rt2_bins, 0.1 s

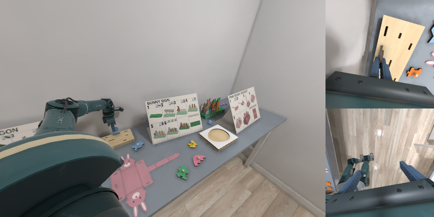R 274 -395 418, 0 0 -100, 0 -100 0, 110. L 316 722 74, 0 0 -100, -33 -94 0, 6. Base. Head 41 30. Camera 97 60 592, 65 57 -50, 66 -75 0

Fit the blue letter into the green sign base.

0 128 128 128 128 128 128 0 128 128 134 128 128 128 255 128 128 128 128 128
